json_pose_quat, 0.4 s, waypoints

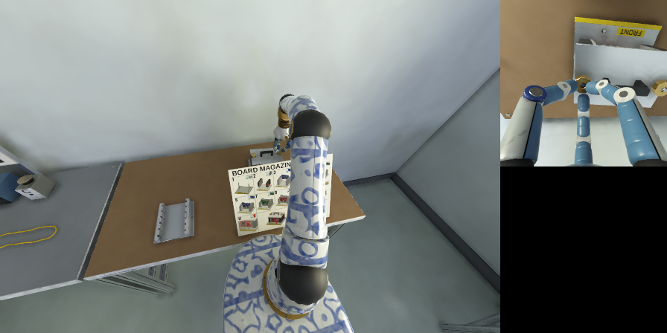R 612 -173 989, 0 1 -100, 54 84 1, 13, tips 0 -18 146, 11 6 146, -11 6 146. Base. Camera 16 132 1595, 64 -16 -75, -24 -97 0
{"arm": {"position": [0.612, -0.173, 0.989], "rotation": [0.000, -0.284, -0.959, -0.004], "gripper": 0.013, "thumb": [0.000, -0.018, 0.146], "index": [0.011, 0.006, 0.146], "middle": [-0.011, 0.006, 0.146]}, "base": [0.000, 0.000, 0.000]}

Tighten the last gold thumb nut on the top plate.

{"arm": {"position": [0.613, -0.173, 0.989], "gripper": 0.001, "thumb": [0.000, -0.011, 0.143], "index": [0.003, 0.002, 0.142], "middle": [-0.003, 0.001, 0.141]}}
